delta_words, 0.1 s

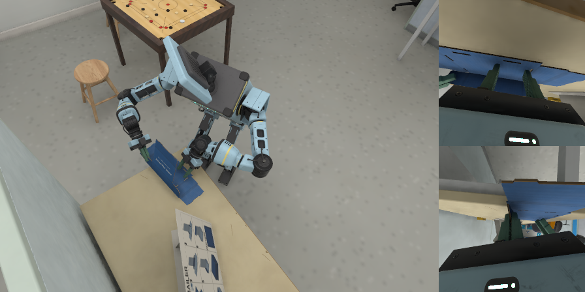R -328 1369 810, 42 58 -70, 70 29 65, 2. L -139 1382 744, -52 76 -39, 60 0 -80, 50. Base. Camera 2251, 3 83 55, 100 -4 0

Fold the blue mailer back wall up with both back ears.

R left 4 down 1 near 4 tipaway 6 tipright 6 close 2 L down 5 tipright 1 open 1 B500500500
